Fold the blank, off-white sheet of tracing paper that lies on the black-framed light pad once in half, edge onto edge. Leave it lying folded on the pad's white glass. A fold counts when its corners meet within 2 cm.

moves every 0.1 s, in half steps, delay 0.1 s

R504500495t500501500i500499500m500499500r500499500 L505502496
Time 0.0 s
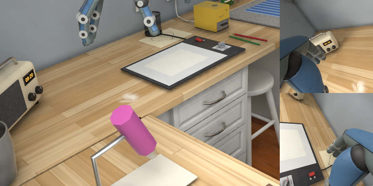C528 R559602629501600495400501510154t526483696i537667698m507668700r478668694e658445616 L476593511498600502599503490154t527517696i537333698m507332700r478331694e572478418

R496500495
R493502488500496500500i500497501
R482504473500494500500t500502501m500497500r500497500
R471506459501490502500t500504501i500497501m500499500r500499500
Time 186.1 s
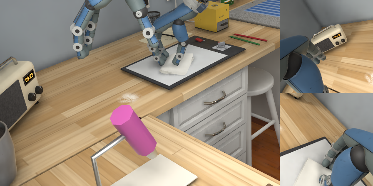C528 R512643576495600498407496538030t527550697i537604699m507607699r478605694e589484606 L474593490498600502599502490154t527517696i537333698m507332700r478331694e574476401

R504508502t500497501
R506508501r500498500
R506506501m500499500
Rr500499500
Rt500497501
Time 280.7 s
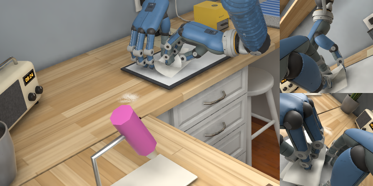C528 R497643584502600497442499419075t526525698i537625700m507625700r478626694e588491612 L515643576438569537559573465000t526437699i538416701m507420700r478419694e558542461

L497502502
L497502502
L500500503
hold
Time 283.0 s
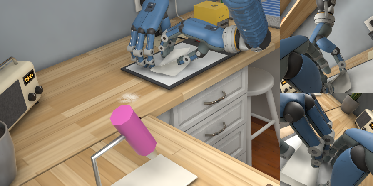C528 R497643584502600497442499419075t526525698i537625700m507625700r478626694e588491612 L516640575438569537559573465034t526455698i537395700m507395699r478394693e558539460

L537498482t501503500i500497500m500497500r500497500
L540498480t501503500i500498500m500498500r500498500
L541496478i500498500r500498500
L542494476m500499500e495512486
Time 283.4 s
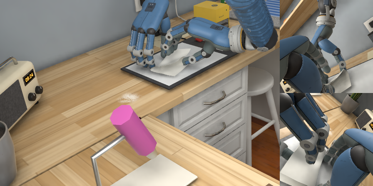C528 R497643584502600497442499419075t526525698i537625700m507625700r478626694e588491612 L522639572438569538559573465042t527459698i537391700m507391699r478390694e558538459

L539494478e495512486
L535494481e495510486
L532494483e495508486
L527494487e495506486
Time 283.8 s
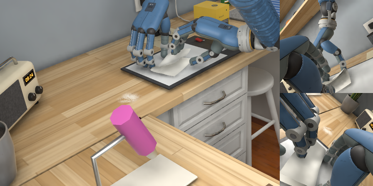C528 R497643584502600497442499419075t526525698i537625700m507625700r478626694e588491613 L526638569438568538559573465044t527460698i537390700m507390699r478389694e557538459

L524492489e496510488
L521492491
L517492492
L514492492
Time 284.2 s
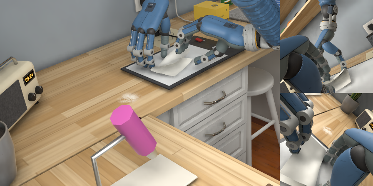C528 R497643584502600497442499419075t526525698i537625700m507625700r478626694e588491613 L530636567438569537559573465044t527460698i537390700m507390699r478389694e557538458

hold
hold
hold
hold
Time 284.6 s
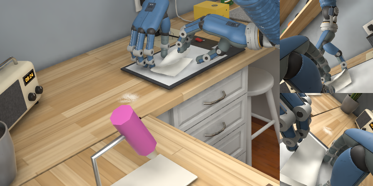C528 R497643584502600497442499419075t526525698i537625700m507625700r478626694e588491612 L531635566438569537559573465044t527460698i537390700m507390699r478389694e557537458

hold
Rt500497500i500503500m500503500r500502500 L506500498
R501500502500502500500 L511498494499500498500
Ri500502500 L518496491498502497500
L523494487495502494500
R503500500500502500500 L529494483496502491500
R502500499501504502500 L536492478493502488500
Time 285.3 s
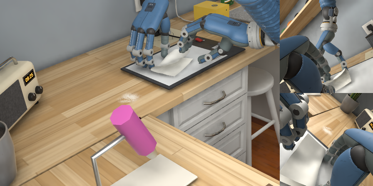C528 R497643584502600497441499419080t526522698i537628700m507628700r478628694e588491612 L533635565439570537560571464044t527460698i537390700m507390699r478389694e557536457

L542492473492502486500
R500500500500504500500 L547492472491504484500
R500500500500504500500 L548492471491504484500
R500500500500504500500 L549494468489504483500
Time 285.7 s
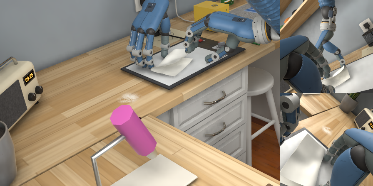C528 R497643584502600497440499420080t526522698i537628700m507628700r478628694e588491612 L540634561445576535565565460044t527460698i537390700m507390699r478389694e556530453

R500500500500504500500 L550496467489504483500
R502500499500504500500 L552496466489502483500e490480454
R500498500500506500500 L553500467489502483500
R500500500 L551502468489502483500
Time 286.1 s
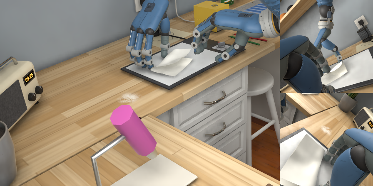C528 R496643584502600497438499421080t526522698i537628700m507628700r478628694e588491612 L548633555453583531569556455044t527460698i537390700m507390699r478389694e556525449

R500500500 L548504471489504486500
R502500499501504502500 L542504473489504486500
R502500499 L537504477490504487500
R502500499 L534504482493502488500
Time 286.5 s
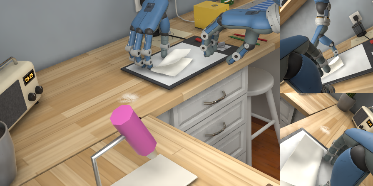C528 R496643584502600497437499422080t526522698i537628700m507628700r478628694e588491612 L555634551460587528572549451044t527460698i537390700m507390699r478389694e556523447

R502500499500502500500 L526504485
R501500502 L520504490495500494500
L514504495
hold
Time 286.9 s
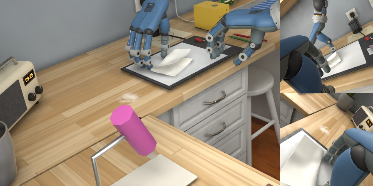C528 R496643583502600497436499423080t526522698i537628700m507628700r478628694e588490612 L559635548465590525575543449044t527460698i537390700m507390699r478389694e556521446

hold
hold
hold
Lt507497501i500493501m500499501
Lt545476496i502464500m499479506r500492502
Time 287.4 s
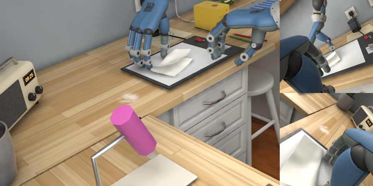C528 R496643584502600497436499423080t526522698i537628700m507628700r478628694e588490612 L560635548465591524575542449044t527460698i537390700m507390699r478389694e556520446

Lt576446477i505424487m499434504r498463504
Lt575418450i508402464m500389480r494415489
Lt534406432i507424461m501395462r492397465
Lt491423440i505458469m502430458r495426465
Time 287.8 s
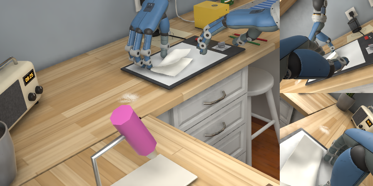C528 R496643584502600497436499423080t526522698i537628700m507628700r478628694e588490612 L560635548465590525575543449069t612396666i543301680m506301697r474328694e556520446

L505502496t477455465i502483484m501474478
Lt487486490i501491491m500491490r499487487
Lt492496499m500498497
L504506499
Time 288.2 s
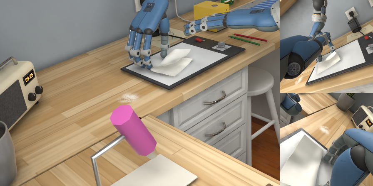C528 R496643584502600497436499423080t526522698i537628700m507628700r478628694e588490612 L560635548465591524575542449047t596337619i547272655m508257664r470273659e556520446

L506510498t496498500
L508522497t499499498r500499499
L509532496
L509546496e487546483
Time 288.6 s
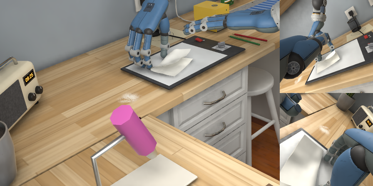C528 R496643584502600497436499423080t526522698i537628700m507628700r478628694e588490612 L560637547465591524575542449046t591335619i547271654m508255662r469269655e556522447

L511558494t501500500e486556485
L512566496e488560491
L512572493
L510576493
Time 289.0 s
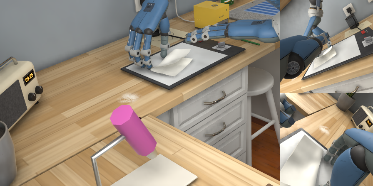C528 R496643584502600497436499423080t526522698i537628700m507628700r478628694e588490612 L561645547466591524575542449046t593335618i547271654m508255662r469269655e555528448

L508576494500502500500
L506576495
L505572496
L503566498e496550491
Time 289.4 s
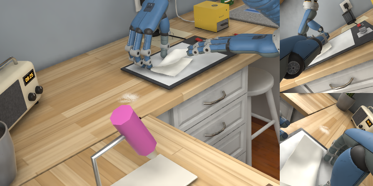C528 R496643584502600497436499423080t526522698i537628700m507628700r478628694e588490612 L562658546466591524574542448046t593335618i547271654m508255662r469269655e555539451

Re460544470 L500558500e496546488
L500552500e497538490
Re463546481 L498544501e497532490
L498536501498500501500e498524491
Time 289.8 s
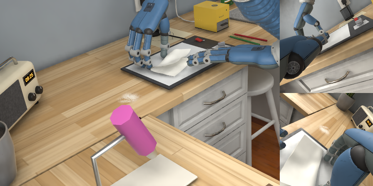C528 R496643584502600497436499423080t526522698i537628700m507628700r478628694e588490612 L562665546465591524574542448046t593335618i547271654m508255662r469269655e555544452

L497528502e497522487
L498522504e496516485
L500516503e495510484
L501510502e495506484
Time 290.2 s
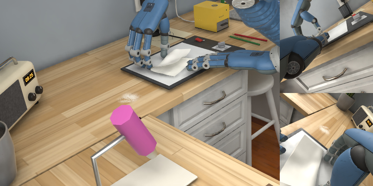C528 R496643584502600497436499423080t526522698i537628700m507628700r478628694e588490613 L561670547465591524574542448046t593335619i547271654m508255662r469269655e555548453

Le495502484
hold
R503500500 L502502499
hold
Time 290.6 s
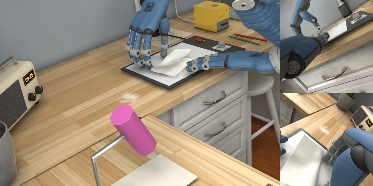C528 R496643584502600497436499423080t526522698i537628700m507628700r478628694e588491613 L561670547465591524574542448046t593335619i547271654m508255662r469269655e556549453

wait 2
L503502500
L501504502
L499504506
L498504507
L495504506
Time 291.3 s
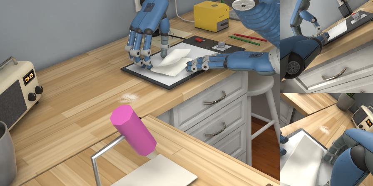C528 R496643583502600497436499423080t526522698i537628700m507628700r478628694e588491613 L560671548465591524574542448046t593335619i547271654m508255662r469269655e556550453

L495504506
L492504506
L492504506
L490504507
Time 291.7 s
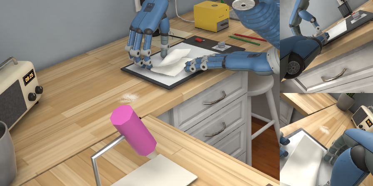C528 R496643583502600497436499423080t526522698i537628700m507628700r478628694e588491613 L559671549465591524574542448046t593335619i547271654m508255662r469269655e556549453

L492504509
L489504508
L487502510
L484502509
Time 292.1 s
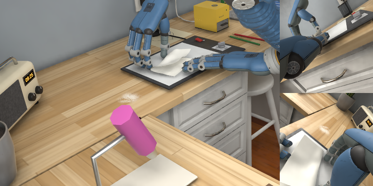C528 R496643583502600497436499423080t526522698i537628700m507628700r478628694e588491613 L557672550465591523574542448046t593335619i547271654m508255662r469269655e556549454

L486500511
L486502511
L484500512
L483502513
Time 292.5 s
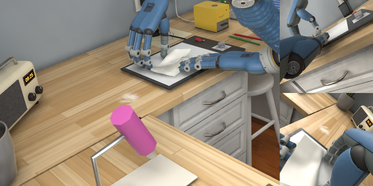C528 R496643583502600497436499423080t526522698i537628700m507628700r478628694e588491613 L554672552465591523574542448046t593335619i547271654m508255662r469269655e556548454

L483500513
L484502512
L486500511
L484502509
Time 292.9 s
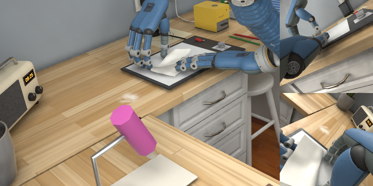C528 R496643583502600497436499423080t526522698i537628700m507628700r478628694e588491613 L551672554465591523574542448046t593335619i547271654m508255662r469269655e556547454

L484502509
L484502509
L486500511
L487500510
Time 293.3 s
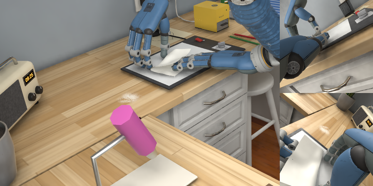C528 R496643583502600497436499423080t526522698i537628700m507628700r478628694e588491613 L548672556465591523574542448046t593335619i547271654m508255662r469269655e556547454

L487500510
L488500507
L489500506
hold
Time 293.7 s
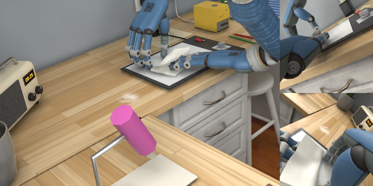C528 R496643583502600497436499423080t526522698i537628700m507628700r478628694e588491613 L546672557465591523574542448046t593335619i547271654m508255662r469269655e556546455

hold
hold
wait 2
L501502502
R504502502 L500502503
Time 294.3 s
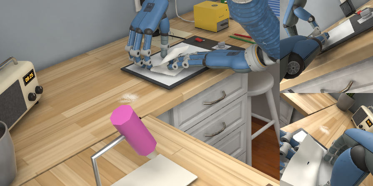C528 R496643583502600497436499423080t526522698i537628700m507628700r478628694e588491613 L545672558465591524574542448046t593335619i547271654m508255662r469269655e556546455

R504504502 L498502504
L497502502
R503504500 L497502502
hold
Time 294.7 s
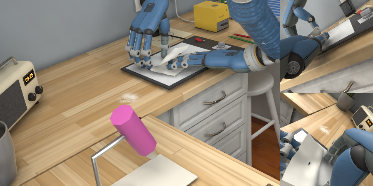C528 R496643584502600497436499423080t526522698i537628700m507628700r478628694e588491613 L544672559465591524574542448046t593335619i547271654m508255662r469269655e556546455

hold
Rm501500500
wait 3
L503508500
L504512499
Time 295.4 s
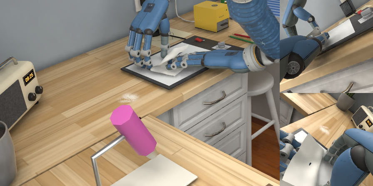C528 R496643583502600497436499423080t526522698i537627699m508628699r478628694e588491613 L544672559465591524574542448046t593335619i547271654m508255662r469269655e556546455

Rt501500500 L504518499
Rt501500501i499501501 L503518498
Rm499501500 L503520498i500501501
Lm500502502
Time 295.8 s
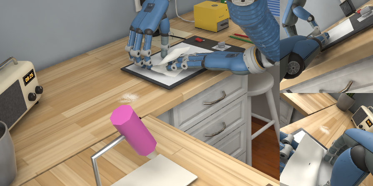C528 R496643583502600497436499423080t526522698i537627700m508628699r478628694e588491613 L543674559464590524574543448047t593335619i547270653m508254660r469268655e556548455

Ri500502500 L504512499i500502502m500502503
Li500503503m500503504
Rm500499500 Li500504504
Rt501499500 L505510496m500504505r500502502
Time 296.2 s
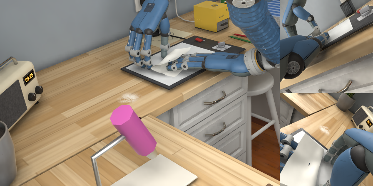C528 R496643583502600497436499423080t526522699i537627700m507628699r478628694e588491613 L543674559463589525573545449047t593335619i547270652m508253660r469268654e556549456

Ri500502500 L505512496i500504504
Li500504504m500504505
Rt501499499 Li500504505
Lm500505505
Rt500499499i500502499 Lm500505506
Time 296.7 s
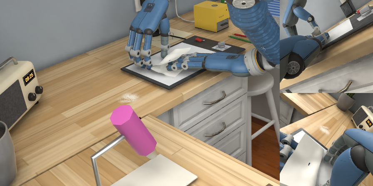C528 R496643583502600497436499423080t527522698i537627700m507628699r478628694e588491613 L543674559463589525573545449047t593335619i547270652m508254661r469269655e556549456

Rt499500500i500503499 Li500504505r500501502
Li500504505r500501502
Ri500501500 Lm500505506
Ri500498500m501501500
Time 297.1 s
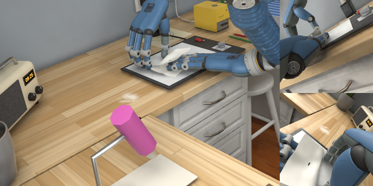C528 R496644583502600497436499423082t527521698i537630699m507627699r478628694e588491613 L543674559462589526573546449046t593335619i547271654m508254662r469269656e556550456

Rt499501500 Li500504505m501506506
hold
Ri500499501 Li500504505
R504500502500498500500 Lr500501500
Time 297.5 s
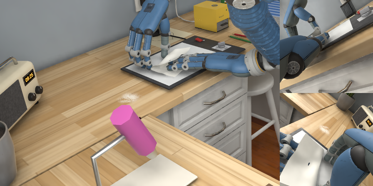C528 R496644583502600497436499423081t527521698i537628699m507628699r478628694e588491613 L543674559462589526573546449046t593335618i547271655m508255662r469269656e556550456

R506500501m500500501 Li500504504m500505505
R507502500500496500500
R509502498500496500500 Lr500500499
R510502497i501500500
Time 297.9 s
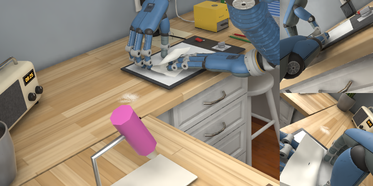C528 R496643583502600497437499422080t526522698i537628700m507628700r478628694e588491613 L543674559462589526573546449046t593335619i547271654m508255662r469270656e556550456

R510502497m500500499
R509502496 Lr500499500
R509502496
R509502496
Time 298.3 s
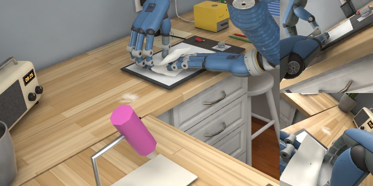C528 R497643583502600497438499422080t526522698i537628700m507628699r478628694e588491613 L543674559462589526573546449046t593335619i547271654m508255662r469269655e556550456

R510500497t501500500i500500499
R510500497
R509498498501500502500
R506496498
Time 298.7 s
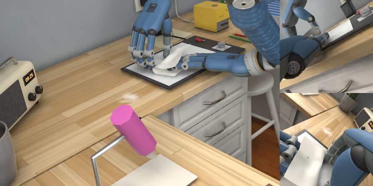C528 R499643582502600497438499421080t526522698i537628699m507628699r478628694e589490613 L543674559462589526573546449046t593335619i547271654m508255662r469269655e556550456

R506496498 Lm500505506
R506496498500500500500
R506498498
Ri500500501
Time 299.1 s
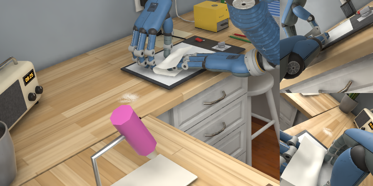C528 R499643581502600497438499421080t526522698i537628699m507628699r478628694e589489614 L543674559462589526573546449046t593335619i547271654m508255662r469269655e557550456

R504500499
hold
hold
hold
R504502499 Li499505505
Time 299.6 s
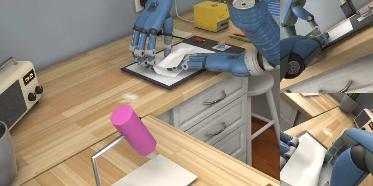C528 R499643581502600497438499421080t526522698i537628700m507628699r478628694e589489613 L543674559462589526573546449046t593335619i547271654m508255662r469269655e557550456

hold
R507502500
R509502498500502500500
R510500497
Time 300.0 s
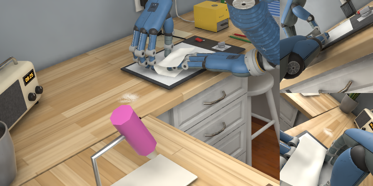C528 R500643581502600497438499421080t526522698i537628700m507628699r478628694e589489614 L543674559462589526573546449046t593335619i547271654m508255662r469269655e557550456

R509500496
R509500496501502502500 Li500504505m500504506
R509502496
R512502496500504500500
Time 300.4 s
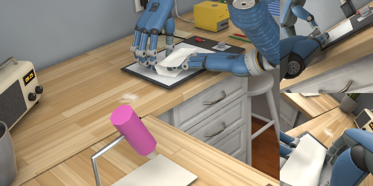C528 R501643580502600497438499422080t526522698i537628700m507628699r478628694e590489614 L543674559462589526573546449046t593335619i547271654m508255663r469269655e557550456

R510502497
R509502498 Lm500504504
R506502498
Li500503504m499503503
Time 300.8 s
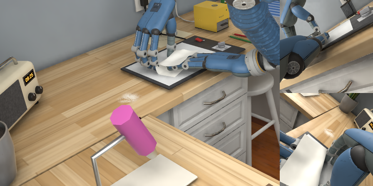C528 R502643579502600497437499422080t526522698i537628700m507628699r478628694e591488615 L543674559462589526573546449045t593335619i547272655m508256664r469269655e557550456

R504502499 Lm499502501
Li500502502m500502500
Li500502501m500502500
Li500502501m500502499
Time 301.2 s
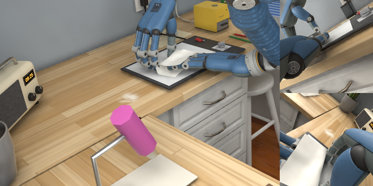C528 R502643579502600497437499422080t526522698i537628700m507628699r478628694e591488615 L543674559462588526572547449045t593335619i547272655m507255663r469269655e557550456

Lm500503501
hold
L503512498i500503504m500504504
Lm500503504
Ri500500499 Lm500503505
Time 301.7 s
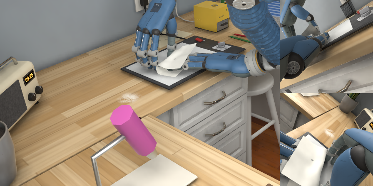C528 R502643579502600497437499422080t526522698i537628700m507628699r478628694e591488615 L543674559462589526573546449046t593335619i547271653m507256660r469269655e556550456

R504500502
R506500501 Lm500504506
R507500500 Li500504505
R508500497 L502514496
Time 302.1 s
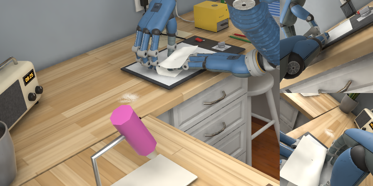C528 R502643579502600497437499422080t526522698i537628699m507628699r478628694e591488615 L544674559462589526573546449046t593335619i547271654m507255662r469269655e557550456

R508500497
R508502497 Li501504504m501504505
R509502498
hold
